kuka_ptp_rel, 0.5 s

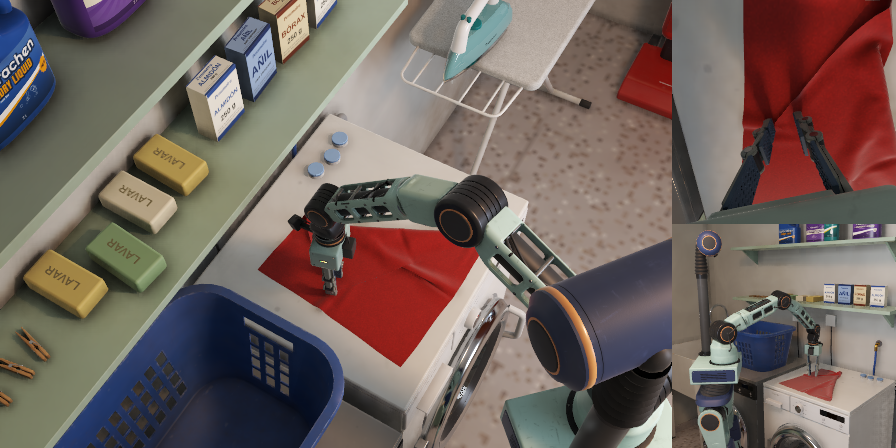R joints -31 64 12 68 -14 50 -16, 525 376 882, 0 0 -100, 87 -49 0, 33. Torso joints 458. Camera -382 515 2478, 55 -9 -83, -23 -97 -4

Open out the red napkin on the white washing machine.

PTP_REL {A1 -0.08, A2 0.82, A3 -0.22, A4 0.30, A5 -0.19, A6 -1.61, A7 0.19}
